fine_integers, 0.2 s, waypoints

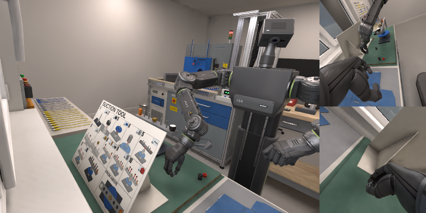R 627 -56 863, 0 0 -100, 98 -22 0, 7, tips 13 31 104, 20 51 105, 5 50 105, -8 34 53, -18 33 48. L 441 212 982, -21 -16 -96, -57 82 0, 17, tips 14 -19 90, 14 -60 92, 5 -37 62, -8 -34 55, -18 -33 50. Base. Camera 1056 289 1273, -66 -70 -27, -74 67 8
62710,-5602,86333,-24547,-19592,35,729,1255,3076,10438,1976,5142,10500,538,4990,10492,-823,3381,5282,-1805,3289,4820,44053,21155,98183,8681,-27525,1232,1677,1412,-1900,9048,1389,-6010,9162,539,-3664,6189,-836,-3383,5506,-1757,-3298,4998,0,0,0

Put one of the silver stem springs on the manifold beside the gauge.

60029,-8069,89587,-23030,-21258,351,0,1252,3334,10371,1951,4998,10459,527,4891,10460,-828,3388,5345,-1784,3290,4818,44039,21155,98190,8685,-27529,1210,1726,1334,-1853,9052,1388,-6012,9158,541,-3674,6154,-840,-3377,5502,-1778,-3301,4972,2,-5,-1
